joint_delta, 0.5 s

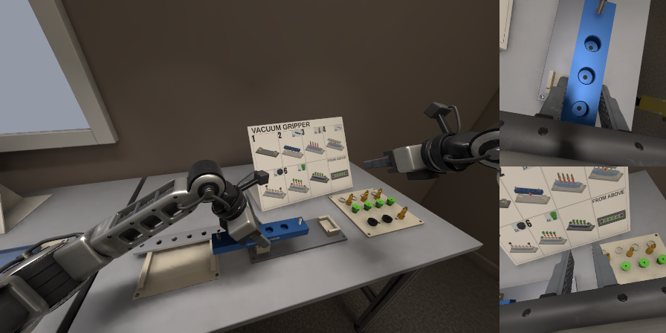R joints 15 60 16 123 -119 82 15, 470 -376 223, 80 9 -60, 13 -99 2, 26. L joints 59 17 -61 107 -112 84 -6, 397 -69 85, 7 -52 -85, -99 -13 0, 40. Torso joints 396. Base. Camera 130 -10 434, 86 -10 -50, -11 -99 0

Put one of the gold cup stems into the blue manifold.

R592472301290473456401500 L539338469343453482512490
